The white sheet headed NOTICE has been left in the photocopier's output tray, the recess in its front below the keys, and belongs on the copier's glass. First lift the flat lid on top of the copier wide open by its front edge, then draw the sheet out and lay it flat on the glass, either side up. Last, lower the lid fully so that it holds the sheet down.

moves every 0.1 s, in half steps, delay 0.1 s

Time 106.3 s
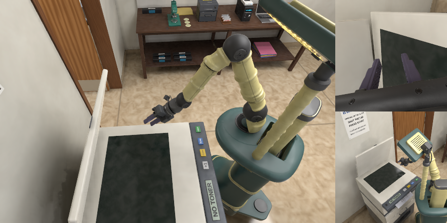C551 R473707395425565488559574531040e559602407

R554576599504492489500
R557582590499490490500
R560586581495490488500
R568590569491490489500
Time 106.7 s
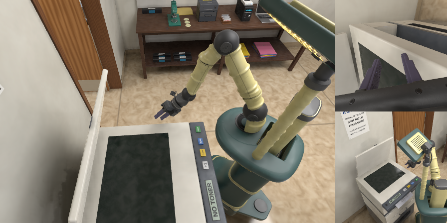C551 R485724414432571483563569535040e554610427

R574594558486488491500
R576598545482488492500
R577600534479488494500
R580604518478488496500e503610622
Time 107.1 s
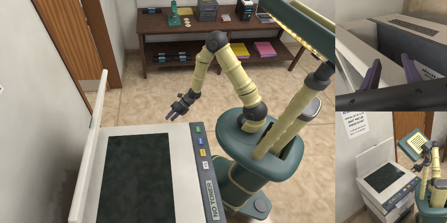C551 R501745424438571468564570532040e552626452

R579604506477488498500e510622616
R581602493476488500500
R583600483476490503500
R586594468477490504500
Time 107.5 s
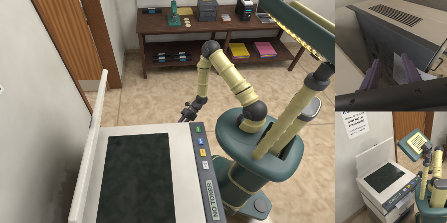C551 R518767424441564451561575525040e555655475

R587586451477488504506
R580574430477488504500
R574562412478488506515
R570550397478486506500
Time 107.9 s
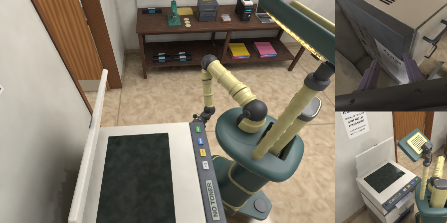C551 R536784409444552436556581516055e559685485

R565540388480486507507
R556532385482486507500
R549524383482488507505
R539518392484490506500
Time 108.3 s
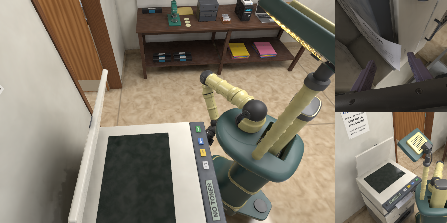C551 R550792382448537423550586508067e559713481

R531514407487492506500
R519508433491494505500
R513504457493496504500
R506502479
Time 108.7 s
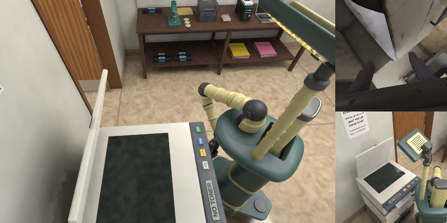C551 R553793369450531419547588505067e559728475

R502502493500500500505
R502500499
hold
hold
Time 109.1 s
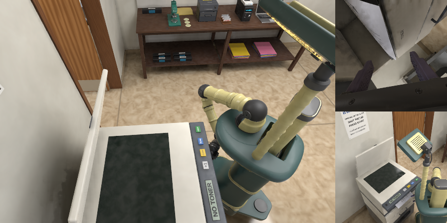C551 R554793369450531419547588505072e559729474

hold
R492502499
R482506500501500502500
R470512499501502504503
R463514497501504504500
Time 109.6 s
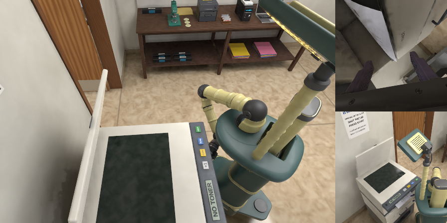C551 R550795368449530419545589505075e558729474

R454512495501504502494e493504492
R448508495501504502500e488498492
R451504495
R457502493501502502500
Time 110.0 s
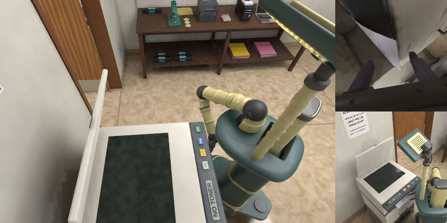C551 R540797367447530421544590504069e555728472

R467500492500502503500
R479496494
R492486497
R500476500502500499483
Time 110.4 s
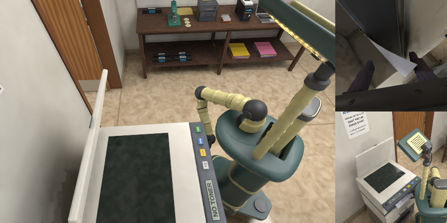C551 R535796366446529421543590504069e552727470

R506466500
R507460502500500500460
R507462502499498498470
R506468500499498498469
